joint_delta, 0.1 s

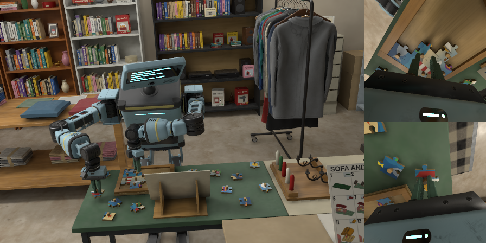R joints 117 44 -89 93 -94 88 -129, 559 -246 54, 0 0 -100, -2 -100 0, 11. L joints 124 2 -96 102 -90 84 41, 391 -72 68, 0 0 -100, 85 53 0, 26. Torso joints 329. Base. Camera 1976 233 962, -93 -3 -38, -1 100 -6

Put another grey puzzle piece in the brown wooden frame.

R520494513525519531624489 L515566504543512503386500 B500500500
